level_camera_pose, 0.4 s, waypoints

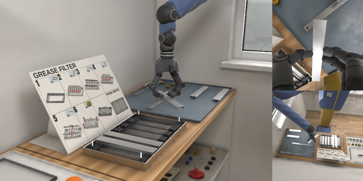R 131 410 1315, 0 100 0, 93 0 36, 26, tips 0 -24 159, 15 24 160, -15 24 160. Base. Camera 488, 0 28 96, 100 1 0
R533602579500600500593500536026t500500500i500500500m500500500 B500500500

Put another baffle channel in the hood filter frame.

R514602542500600500565500576011t500508496i500493497m500494497
